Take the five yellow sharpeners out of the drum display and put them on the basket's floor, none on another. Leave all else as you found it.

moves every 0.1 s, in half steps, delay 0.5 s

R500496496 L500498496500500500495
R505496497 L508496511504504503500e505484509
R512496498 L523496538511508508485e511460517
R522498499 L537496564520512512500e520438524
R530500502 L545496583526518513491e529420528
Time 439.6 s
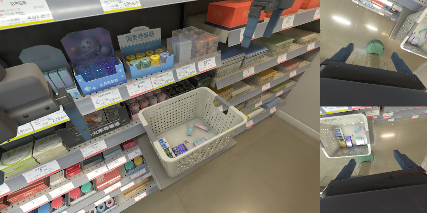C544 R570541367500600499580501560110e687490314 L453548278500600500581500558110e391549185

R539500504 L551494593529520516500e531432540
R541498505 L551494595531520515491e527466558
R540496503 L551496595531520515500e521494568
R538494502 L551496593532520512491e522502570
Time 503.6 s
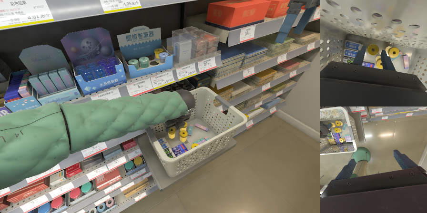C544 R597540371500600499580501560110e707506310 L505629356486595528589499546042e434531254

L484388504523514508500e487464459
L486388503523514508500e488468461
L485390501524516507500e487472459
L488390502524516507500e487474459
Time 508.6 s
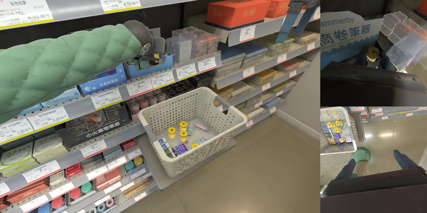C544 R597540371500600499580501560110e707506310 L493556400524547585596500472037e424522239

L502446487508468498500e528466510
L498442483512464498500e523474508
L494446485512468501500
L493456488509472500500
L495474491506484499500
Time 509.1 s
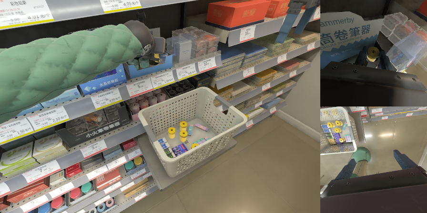C544 R596540371500600499580501560110e707506310 L493555400521546586597500476037e425520238

L497490495
hold
hold
hold
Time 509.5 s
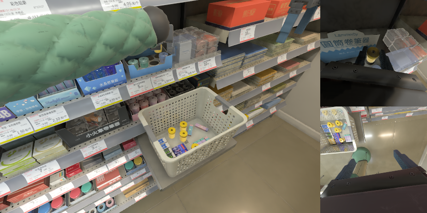C544 R597540370500600499580501560110e707506310 L493544397500540592600501500037e428513238

hold
L502494495
hold
hold
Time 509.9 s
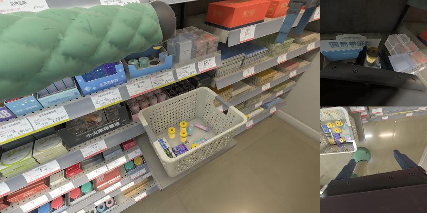C544 R596540371500600499580501560110e707506310 L492541397493537593600500507037e429512238

hold
L511492469498494501500
L524488439498490501500e507480492
L537488414497486499500e510468485
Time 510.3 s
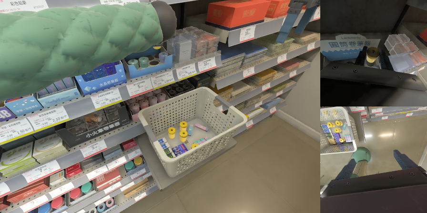C544 R597540371500600499580501560110e707506310 L492541396493537593600500507037e429512238

L545496403495482498500e514468488
L555514404490480499500e521472500
L560536417488482499500e529480516
L563556432487484498500e534488529
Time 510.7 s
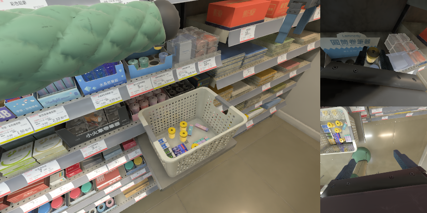C544 R596540371500600499580501560110e707506310 L494540392491538592600500510037e429511237

L563568441486486496500e535498540
L563572441485486494500e537504544
L561568440485486494500e538506545
L562566442486488496500e543508550
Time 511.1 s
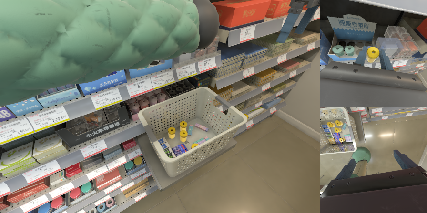C544 R597540370500600499580501560110e707506310 L505542373480542588598500522037e431503232

L566568441486488496500e547510554
L566570441485486494500e548516556
L564570442485486494500e549520557
L556570449485490494500e540526553
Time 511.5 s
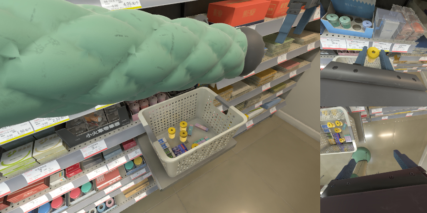C544 R597540371500600499580501560110e706506310 L519557360472551581595500533037e438500237

L546572455485492492500e529534550
L531568460484496491500e515540540
L521562464480498488500e501544531
L515542469474498485500
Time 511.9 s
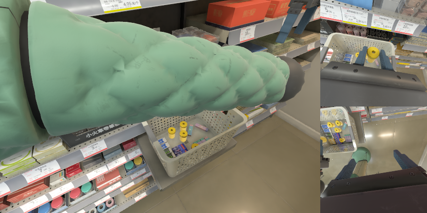C544 R597540371500600499580501560110e706506310 L533572348467560573591500542037e447501247

L512518475468500483500
L509506479465500482500
L509502479465500482500
L509502479464500481496
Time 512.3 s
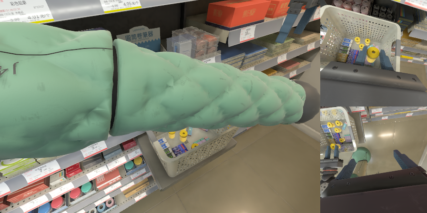C544 R597540371500600499580501560110e706505310 L542588339467570563589500546037e453506255

L507500480465500482509e486542512
L508500482471500484500e493534513
L505500488478500489500e497534515
L494502515487500493500e501532518
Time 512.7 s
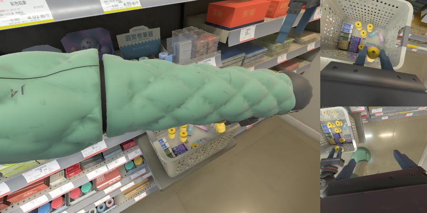C544 R597540371500600499580501560110e706506310 L545593335477587544588500547037e449513257

L484510543
L477524563
L476538572
L476548572
